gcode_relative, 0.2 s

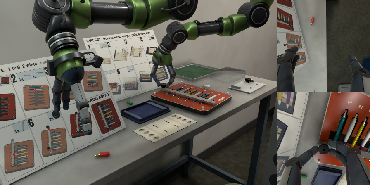R 395 217 59, -8 -4 -100, -90 -42 9, 25, tips 0 -22 145, 12 20 147, -12 20 147. L 120 827 187, 0 0 -100, -99 13 0, 126, tips 0 75 145, 12 -74 147, -12 -74 147. Base. Camera -395 1100 449, 69 -64 -34, -68 -73 -1

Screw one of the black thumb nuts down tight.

T1 G91 G1 X0.1 Y-0.3 Z-0.1 A0.0 B0.3 C-18.0 S20.2
T1 M100 (thumb) 0.0 -3.0 0.0
T1 M100 (index) 0.0 -2.5 0.0
T1 M100 (middle) 0.0 -2.5 0.0
